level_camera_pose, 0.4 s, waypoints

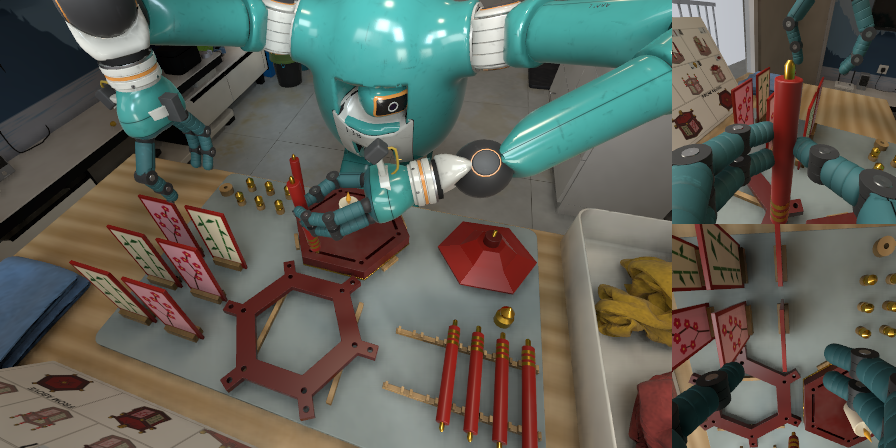R -248 320 401, 0 100 0, 33 0 95, 60, tips 0 -39 145, 12 38 147, -12 38 147. L -63 343 342, -97 25 2, 1 -3 100, 11, tips 0 15 145, 12 -14 146, -12 -14 146. Base. Camera 1340, -5 74 67, 100 7 0
R438580350500600500533500595060t500500500i500500500m500500500 L484586335403525502501497600011t500500500i500500500m500500500 B500500500

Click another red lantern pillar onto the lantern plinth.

L487587346404513526526499597000t500475487i500520491m500520491
